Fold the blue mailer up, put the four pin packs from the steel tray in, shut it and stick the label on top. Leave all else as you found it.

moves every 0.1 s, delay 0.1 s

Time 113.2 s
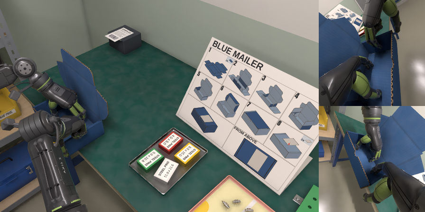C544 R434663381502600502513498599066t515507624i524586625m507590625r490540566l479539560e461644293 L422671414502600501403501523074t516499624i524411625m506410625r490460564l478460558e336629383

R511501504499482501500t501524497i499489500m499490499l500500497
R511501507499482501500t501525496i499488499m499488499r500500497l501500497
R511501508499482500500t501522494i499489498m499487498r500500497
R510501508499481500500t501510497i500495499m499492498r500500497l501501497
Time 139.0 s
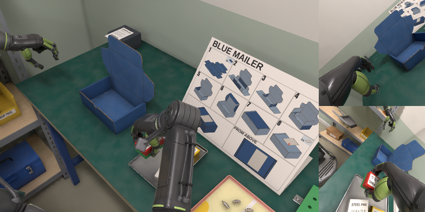C544 R492650368498600502432497573041t515519624i523575625m506575625r490541557l478541551e498624281 L400638455531593520421537452046t515484624i524423625m506423625r490460566l479461559e305634403

R491478510500507500500
R483488519500514500500
R478493524501518500500r500502499
R477495525501519500500
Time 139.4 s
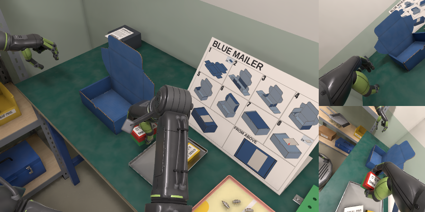C544 R488642374498600502443497582041t515519624i523575625m506575625r490542556l478542551e500622284 L401638455531593520421537452046t515484624i524423625m506423625r490460566l479461559e305634403

R477496525500519500500
R477496525500519500500
R477496525501518500500
R477498524501518500500
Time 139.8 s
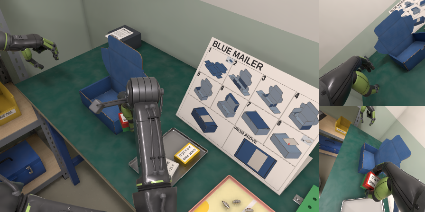C544 R478641385498600502468497595041t515519624i523575625m506575625r490543556l478542551e498625292 L400638455531593520421537452046t515484624i524423625m506423625r490460566l479461559e305634403

R478498524501519500500
R478498525500519500500
R478499526500518500500
R478500526500518500500
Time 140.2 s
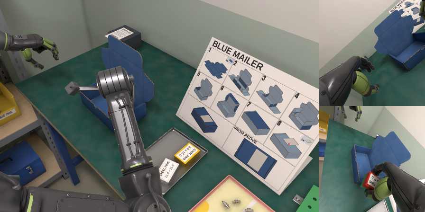C544 R469641396499600503495497600041t515519624i523575625m506575625r490543556l478542551e494629305 L400638455531593520421537452046t515484624i524423625m506423625r490460566l479461559e305634403

R479501525500519500500
R479500525500519499500
R479501525501518499500
R478501525501518500500
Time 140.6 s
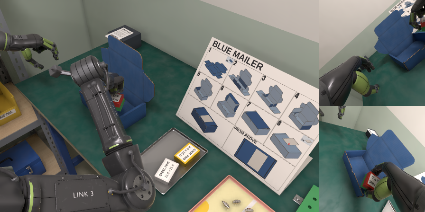C544 R460642408500600503523497597041t515519624i523575625m506575625r490543556l478542551e485631320 L400638455531593520421537452046t515484624i524423625m506423625r490460566l479461559e305634403

R479501525500518500500e480493534
R480502525500518500500e481488533
R482503525500519499500e476491532
R482505525500519499500e470494531
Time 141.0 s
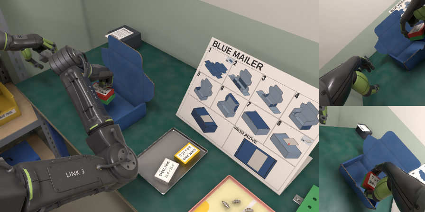C544 R451644419501600503548497587041t515519624i523575625m506575625r490543556l478542551e476629335 L400638455531593520421537452046t515484624i524423625m506423625r490460566l479461559e305633403

R483508526501518500500e471492529
R486510525501517500500e477486526
R492510518500514500500e486484520
R498508511500510500500e494486513
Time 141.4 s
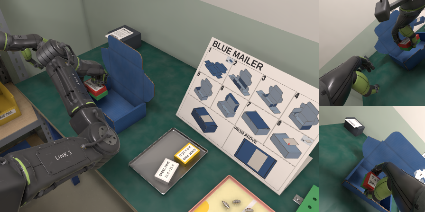C544 R444648431502600502570497572041t515519624i523575625m506575625r490543556l478542551e464625347 L400638455531593520421537452046t515484624i524423625m506423625r490460566l479461559e305634403

R501504504501505500500e498492506
Rt500514498
hold
hold
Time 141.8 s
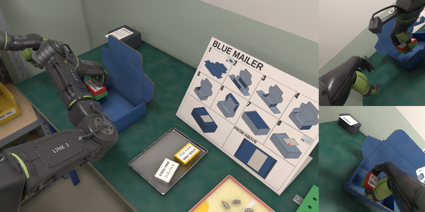C544 R444650433502600503574497567041t515519624i523575625m506575625r490543556l478542551e463622350 L400638455531593520421537452046t515484624i524423625m506423625r490460566l479461559e305633403

R506508503e503497501
R511518507e507494500
R512523506e507494500
R508524504e504496500
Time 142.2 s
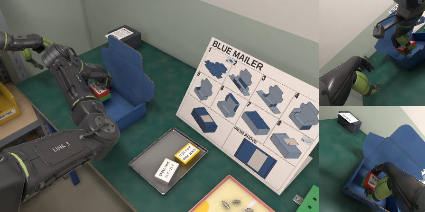C544 R448657435502600503574497567041t515518625i523575625m506575625r490543556l478542551e465620350 L400638455531593520421537452046t515484624i524423625m506423625r490460566l479461559e305634403

R505526502500499500500e502498500
R503525502e501498501
R502519501e500498501
R501512499e500498502
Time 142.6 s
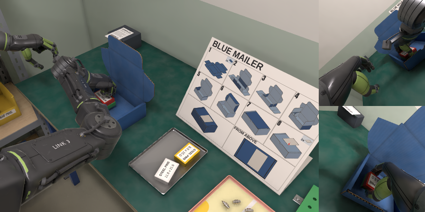C544 R449667437502600502574497568041t515518625i523575625m506575625r490543556l478542551e466620350 L400638455531593520421537452046t515484624i524423625m506423625r490460566l479461559e305634403

R500506498e500497502
R500504499t500511498i500495499m500495498e500496502
R500501499t500504500i500498500m500498500e501494503
Rt500499500i500501500m500501500e501495503
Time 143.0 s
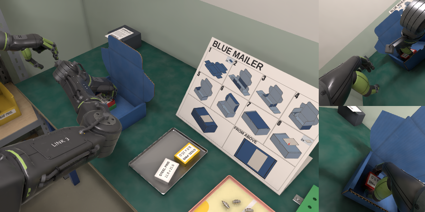C544 R449670437502600503574497568042t514518624i524575625m506575625r490543556l478542551e467618350 L400638455531593520421537452046t515484624i524423625m506423625r490460566l479461559e305633403

Rt500497500i500503500m500503500
Rt500495500i500505500m500505500
Rt501492500i500507500m500507500r500498504l500498504
Rt501492500i500504500m500504500l500499503
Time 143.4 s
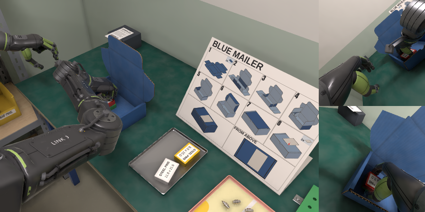C544 R449670437502600502574497568048t514516624i524579625m506579625r490543556l478542551e467617351 L400638455531593520421537452046t515484624i524423625m506423625r490460566l479461559e305634403

Rt501493500i500502500r500498507l501498505
Rt501494500i500501500r500500504l501499503
R500499498r500500504
R500495498r500500502l500500502e502492503
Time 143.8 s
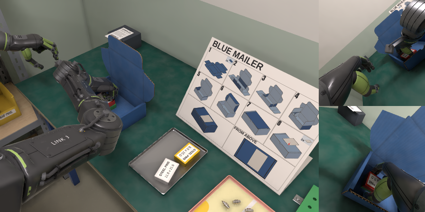C544 R449670437502600502574497568058t515509624i524582625m506582625r490541563l479539556e467617351 L400638455531593520421537452046t515484624i524423625m506423625r490460566l479461559e305634403

R500479499r500500502e507481505
R501461499t500502500r500500502l500500502e510475506
R499452496t500503500e511468507
R497453495t499504500r500499501l501500502e509469506
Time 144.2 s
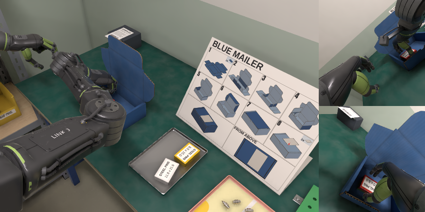C544 R449660437502600503574497568060t516508624i524583625m506582625r490541565l478539558e470611352 L400638455531593520421537452046t515484624i524423625m506423625r490460566l479461559e305633403

R497470496e504481504
R499489497
hold
hold
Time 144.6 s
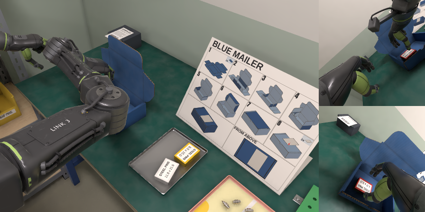C544 R448649436502600503574497568057t515511624i524583625m506582625r490540566l479539560e473602353 L400638455531593520421537452046t515484624i524423625m506423625r490460566l479461559e305633403

R506493483500492500500
R511487467500484500500t500501500i500499500
R517487460500481500500
R520490461500481500500
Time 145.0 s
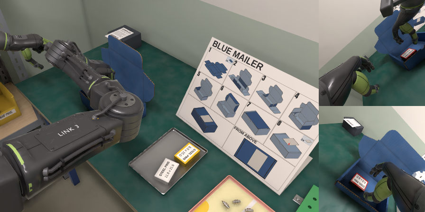C544 R451646427502600503563497578056t515511624i524582625m506582625r490540566l479539560e481602347 L400638455531593520421537452046t515484624i524423625m506423625r490460566l479461559e305633403

R522491463500481500500e538495456
R523492464500481501500e535492453
R526494465500481501500e531493450
R528495466500481500500e526492450
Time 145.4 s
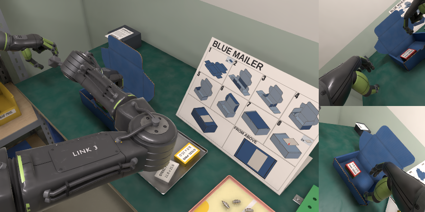C544 R461643412501600504539496592056t515511624i524582625m506582625r490540566l479539560e497600329 L400638455531593520421537452046t515484624i524423625m506423625r490460566l479461559e305634403

R529496467500481500500
R530496468499481500500t500501500
R532498470499481501500
R534499471500481501500
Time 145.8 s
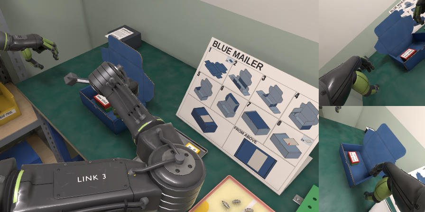C544 R474642398500600503511497599055t515512624i524582625m506582625r490540566l479539560e507596307 L400638455531593520421537452046t515484624i524423625m506423625r490460566l479461559e305634403

R535500472500481500500
R536501474500481500500t500501500
R536501476500481500500t501500500m500499500
R537502478500481500500t500499500
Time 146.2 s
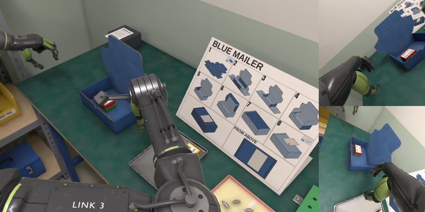C544 R489642387499600503483497599055t515513624i524582625m506582625r490540566l479539560e510593289 L400638455531593520421537452046t515484624i524423625m506423625r490460566l479461559e305634403

R538504480500481500500t500499500
R538506481500481500500t500501500
R538507483500480500500t500501500i500499500e500502503
R537509486500480499500
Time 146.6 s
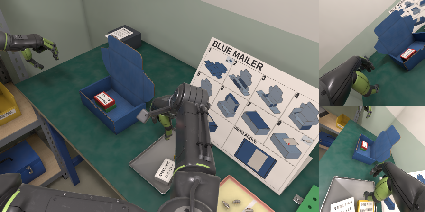C544 R505644379498600503457496590054t515512624i524582625m506582625r490540566l479539560e509594282 L401638455531593520421537452046t515484624i524423625m506423625r490460566l479461559e305634403

R537513489500481499500
R534517492500481500500
R523517496500485500500
R512516498500490499500
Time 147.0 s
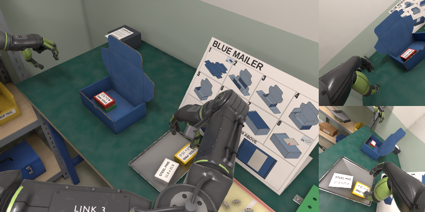C544 R521651375496600503434496575054t515513624i524581625m506582625r490540566l479539560e509597289 L401638455531593520421537452046t515484624i524423625m506423625r490460566l479461559e305634403

R504509498500495499500
hold
hold
hold
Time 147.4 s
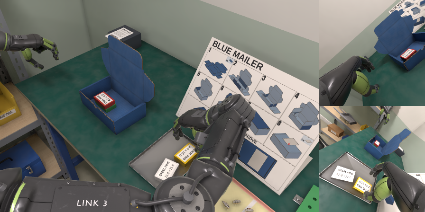C544 R522654374497600502429496570054t515513624i524581625m506582625r490540566l479539560e509599294 L401638455531593520421537452046t515484624i524423625m506423625r490460566l479461559e305634403

R500509500
R499519500
R498523500
R499522499
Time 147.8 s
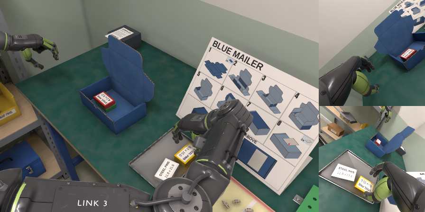C544 R522661374497600502429496570054t515513624i524581625m506582625r490540566l479539560e508602295 L401638455531593520421537452046t515484624i524423625m506423625r490460566l479461559e305634403

R499520499
R500517499
R499512500
R500508499
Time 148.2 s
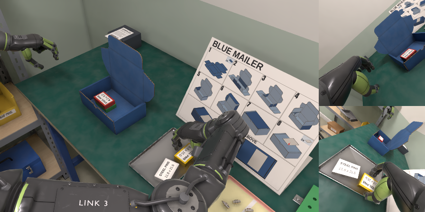C544 R522667375497600502429496570054t516512624i524581625m506582625r490540566l479539560e507605296 L400638455531593520421537452046t515484624i524423625m506423625r490460566l479461559e305634403

R499509498t499505500i500495500m500495500
R500509498
R500509498500500501500i500495500m500495500
Rt499505500i500495500m500495500
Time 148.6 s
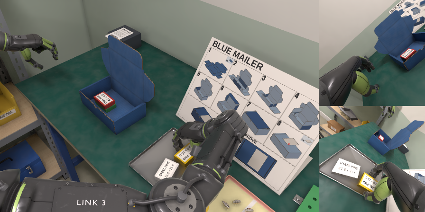C544 R522667375498600502429498571049t516513624i524577625m506577625r490540566l479539560e507605297 L400638455531593520421537452046t515484624i524423625m506423625r490460566l479461559e305634403

Ri500495500
Rt499500500i500495500m500495500
Ri500495500m500495500
Rt499502500i500499500m501500500
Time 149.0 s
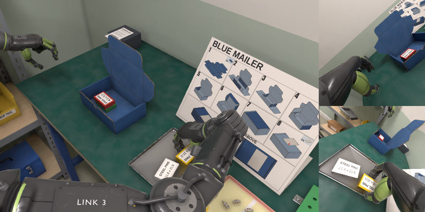C544 R522668375498600501429498571044t516513624i524572626m506572625r490540566l479539560e507605297 L400638455531593520421537452046t515484624i524423625m506423625r490460566l479461559e305634403

Rt499508500i500499499m500500499r500500499l500500499
Rt499514499i499497499m500497499r500500497l500500497
Rt499517499i499494499m500494499
Rm500495499r500500497l501500497
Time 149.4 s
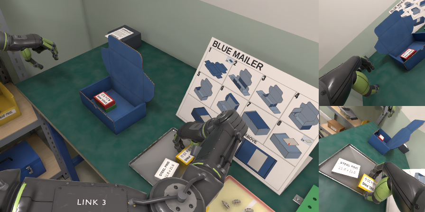C544 R523668375498600501429498571043t516514624i523571625m506571625r490540564l479539558e507605297 L400638455531593520421537452046t515484624i524423625m506423625r490460566l479461559e305634403

Rt500517498i500493499m500494498r500500497
Rr500500497l501501498
Ri499493498m500494498r500500497l500500498
Rr500500497l500500498
hold
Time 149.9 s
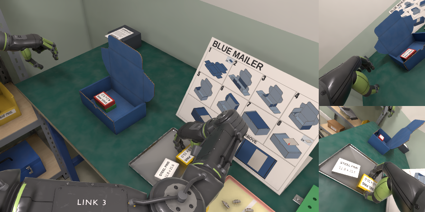C544 R523668375499600501429498571041t516514624i524570625m506571625r490540560l479540554e507605297 L400638455531593520421537452046t515484624i524423625m506423625r490460566l479461559e305634403

Rr500501498l500501498
hold
R498504499e500499499
R498496499r499501499l500501499
R494488494501497502500
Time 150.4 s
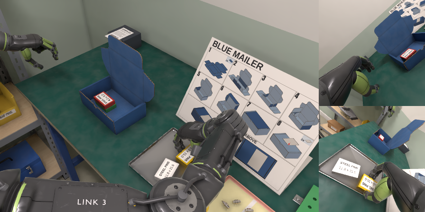C544 R523668374499600501429498571041t516514624i523570625m506571625r491541557l479541552e507604297 L400638455531593520421537452046t515484624i524423625m506423625r490460566l479461559e305634403

R485482485501493501500
R477484477501490500500i500492499m500493498r500501499
R473491473501488500500
R473498474501488501500
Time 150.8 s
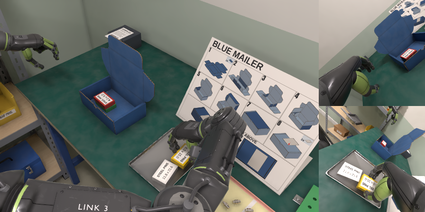C544 R517663369498600501423497564041t516515624i523571625m507571625r490542557l478541551e508602289 L401638455531593520421537452046t515484624i524423625m506423625r490460566l479461559e305634403

R475504476500488501500
R481507482500491501500e499498487
R490507490
R497509495t501508499i499496499m500497500
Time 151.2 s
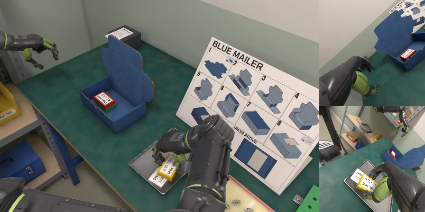C544 R507663360497600502414496551040t515515624i524570625m507570624r490542556l478541551e508601281 L400638455531593520421537452046t515484624i524423625m506423625r490460566l479461559e305633403

R498509497498499500500t501500500i500501500m500500501
Rt501499500i500503500m500503500
Rt501497500i500504500m500504500
Rt500495500i500510500m500509500r500499502l500499501
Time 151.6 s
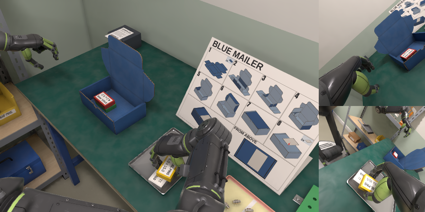C544 R506665359497600501413497549044t515513624i524572625m507572625r490542556l478541551e508602281 L400638455531593520421537452046t515484624i524423625m506423625r490460566l479461559e305634403

Rt500496500m500508500r500497503l500499504
Rt500502500i500505500m500505500r500499506l500499503
Rr500500504l501499505
R500502500r500499503
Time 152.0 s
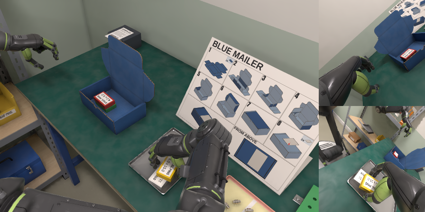C544 R506665359497600501413497549056t515509624i524581625m507580625r490540560l478540554e508602281 L401638455531593520421537452046t515484624i524423625m506423625r490460566l479461559e305633403

R500509499r500500502l501499504
R500512499r500500502l500500502
R500509499r500500502l500500502
R500505498r500500502
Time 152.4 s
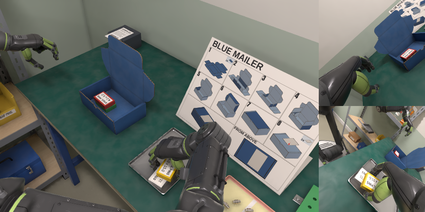C544 R506669359497600501413496549053t515513624i524582625m507581625r490540564l479539559e507603282 L400638455531593520421537452046t515484624i524423625m506423625r490460566l479461559e305633403

R500502498
Rt500498501i500499500
Rt500504501m500496501
R500500499t500504500i500499500
R500501499t500504500i499500500m499500500
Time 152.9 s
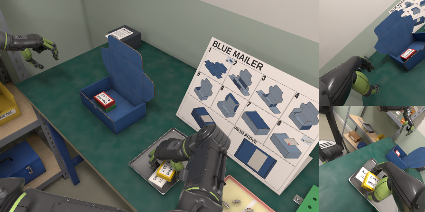C544 R506670359497600501413497549051t515515625i524582625m507580625r490540566l479539560e507603282 L400638455531593520421537452046t515484624i524423625m506423625r490460566l479461559e305633403

Rt500502499i500498500m500499499
Rt500506499i500496500m500496499r500501499l500500498
Rt501512499i500493500m500493499r500500497
Rt501514498i499493499m500493499r500500497l501500497
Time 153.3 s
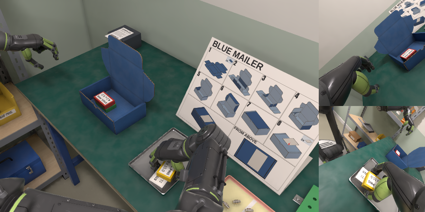C544 R507670359497600501413497549046t515518624i524580625m506578625r490540565l479539559e507603282 L401638455531593520421537452046t515484624i524423625m506423625r490460566l479461559e305633403

Rt501514498i499493499m500493499r500500497
Ri500492499m500492499r500500497l501501498
Rr500500497l501500498
Rr500500497l500500498
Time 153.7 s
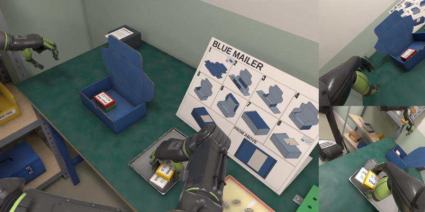C544 R507670359497600501413497549042t515520624i524577625m507576625r490540561l479540556e507603282 L400638455531593520421537452046t515484624i524423625m506423625r490460566l479461559e305633403

Rr500500497l500500498
hold
Rr500501498l500501498
hold
R499499499
R499493499i499494499r499501499l500501499
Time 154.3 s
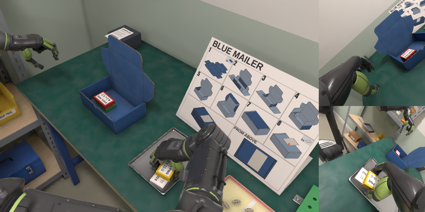C544 R507670359497600501413497550042t515520624i524577625m507576625r491541557l479541552e507603282 L400638455531593520421537452046t515484624i524423625m506423625r490460566l479461559e305633403

R499485500
R499470500
R499459500t501514497r500502499
R499459499
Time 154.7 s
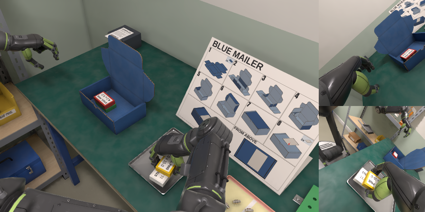C544 R507662359497600501413497550042t515520624i524577625m507576625r490542556l478542552e508601281 L401638455531593520421537452046t515484624i524423625m506423625r490460566l479461559e305633403

R499464499
R500466500e502487498
R499469502500501500500e502487499
R492479507500508500500
